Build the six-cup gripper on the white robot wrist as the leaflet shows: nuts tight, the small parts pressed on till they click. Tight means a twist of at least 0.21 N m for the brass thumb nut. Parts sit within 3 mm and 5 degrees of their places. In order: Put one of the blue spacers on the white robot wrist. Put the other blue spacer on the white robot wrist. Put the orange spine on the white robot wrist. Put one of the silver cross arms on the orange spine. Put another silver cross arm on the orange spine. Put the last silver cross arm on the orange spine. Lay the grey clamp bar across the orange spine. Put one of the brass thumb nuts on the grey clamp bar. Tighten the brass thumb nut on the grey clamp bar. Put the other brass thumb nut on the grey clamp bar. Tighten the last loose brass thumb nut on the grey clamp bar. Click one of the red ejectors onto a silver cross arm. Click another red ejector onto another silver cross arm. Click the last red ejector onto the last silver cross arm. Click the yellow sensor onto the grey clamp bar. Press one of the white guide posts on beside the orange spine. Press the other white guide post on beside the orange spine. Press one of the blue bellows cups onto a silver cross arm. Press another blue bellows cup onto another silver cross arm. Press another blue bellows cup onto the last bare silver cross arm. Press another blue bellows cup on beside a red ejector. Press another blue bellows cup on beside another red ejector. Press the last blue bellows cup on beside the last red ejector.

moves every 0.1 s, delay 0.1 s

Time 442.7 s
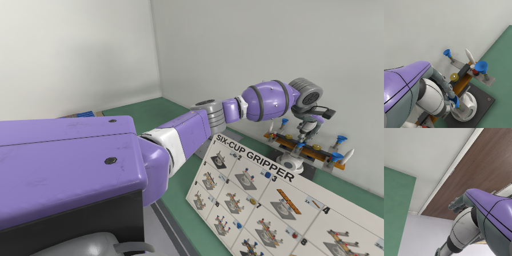C532 R616511163500600500596500529096t515488623i521606624m504606625r487607622e548507116 L610576351503600501407503463003t515463624i523445624m506445624r490460561e513544336 E563532

L500504500t501500499i500495501m500495501r500500501
L498498500500500500500t501510501i501487502m500486502r500500504
L494490502t501517501i501485501m500482501r500500506
L488484506t500516501i501484501m500485501
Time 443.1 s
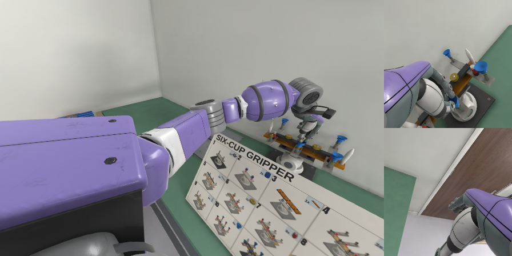C532 R616511163500600500596500529096t515488623i521606624m504606625r487607622e547507116 L609575351504600501407504463017t515468624i524437625m506436625r490460563e512544336 E563532

L476487513500499500500i500491500
L464497519500498500500
L457506523499497500500
L454511525499497501500t500501500
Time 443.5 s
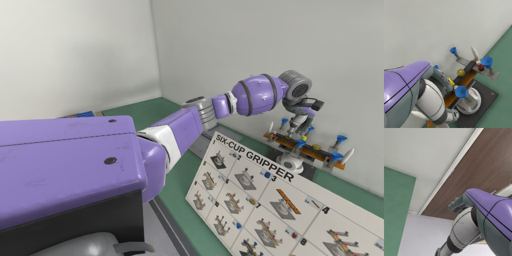C532 R616511163500600500596500529096t515488623i521606624m504606625r487607622e548507116 L601571356504600501408504462040t515480624i524425626m506425626r490460566e504543340 E563532

L454514525500498501500
L455516524500498501500e456500509
L454518525500497500500
L454518524499497500500
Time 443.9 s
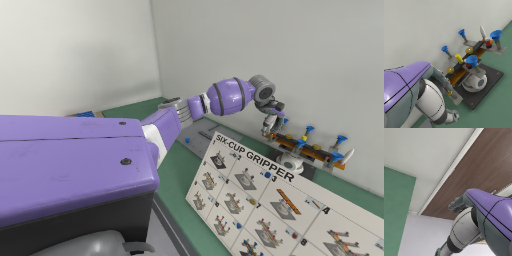C532 R616511163500600500596500529096t515488623i521606624m504606625r487607622e548507116 L581577366503600501409504459041t515481624i524425626m506425626r490460566e485545345 E563532

L452520524
L452520524500498501500
L451520524500497501500
L452518523500497500500
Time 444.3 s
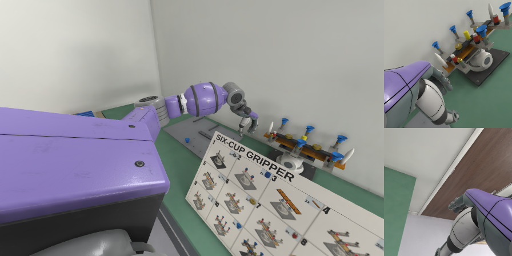C532 R616511163500600500596500529096t515488623i521606624m504606625r487607622e548507116 L562585376503600501411503455041t515481624i524425626m506425626r490460566e467545345 E563532

L451518525500497500500
L453518525
L453519526499497500500
L452519525
